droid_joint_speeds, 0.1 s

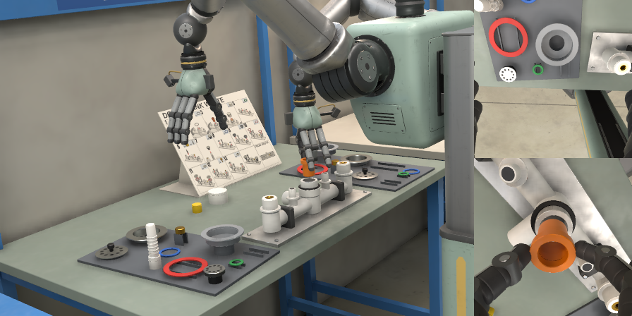R joints 113 13 -107 122 -69 12 50, 378 -13 166, 0 0 -100, -85 52 0, 36, tips 0 -28 145, 23 87 141, 0 26 146, -23 79 145. L joints -14 137 23 124 -62 38 -121, 423 330 315, 0 0 -100, 0 -100 0, 126, tips 0 76 145, 23 -74 147, 0 -74 147, -23 -74 147. Torso joints 780. Base. Camera -712 1384 641, 67 -69 -25, -73 -68 -9

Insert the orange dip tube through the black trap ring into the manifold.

[-0.07, -0.04, -0.05, -0.04, 0.02, -0.08, -0.01, 0.83, 0.000, 0.000, 0.000, 0.000, 0.000, 0.000, 0.000, 0.000, 0.000, 0.000, 0.000, 0.000, 0.00, 0.00, 0.00, 0.00, 0.00, 0.00, 0.00, 0.00, 0.000, 0.000, 0.000, 0.000, 0.000, 0.000, 0.000, 0.000, 0.000, 0.000, 0.000, 0.000, 0.000, 0.000, 0.000, 0.00]
